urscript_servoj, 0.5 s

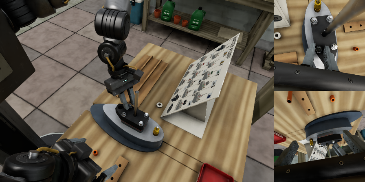R joints 96 27 -93 122 -53 -9 111, 469 -9 992, 17 56 -81, -96 29 0, 110. L joints 109 43 -117 133 -56 -20 -36, 479 213 946, 38 -22 -90, -52 -86 0, 22. Torso joints 714. Base. Camera 602 -128 1468, -18 61 -77, 94 34 5
servoj([1.6781, 0.4677, -1.6258, 2.1260, -0.9280, -0.1572, 1.9313]) # right
rq_move(0) # right
servoj([1.9088, 0.7456, -2.0381, 2.3229, -0.9735, -0.3496, -0.6352]) # left
rq_move(205) # left
set_torso([0.714])
set_base([0.000, 0.000, 0.0000])

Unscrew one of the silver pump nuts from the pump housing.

servoj([1.6758, 0.4677, -1.6270, 2.1259, -0.9270, -0.1595, 1.9295]) # right
servoj([1.8756, 0.8501, -2.0135, 2.2258, -0.8636, -0.1367, -1.2147]) # left
set_torso([0.715])
set_base([0.000, 0.000, 0.0004])
